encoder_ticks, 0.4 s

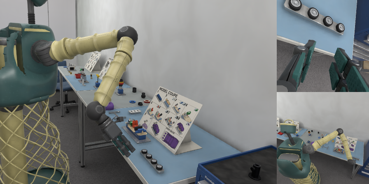R joints 118 50 -74 110 -55 70 16, 138 -941 942, 45 -46 -77, -31 -88 35, 38. Torso joints 756. Base. Camera -467 -1650 1472, 65 71 -26, 74 -67 6
3392,2614,1211,3303,1417,2839,2227,38,756,0,0,2048

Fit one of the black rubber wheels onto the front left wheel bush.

3346,2631,1220,3293,1310,2995,2258,38,757,0,0,2048
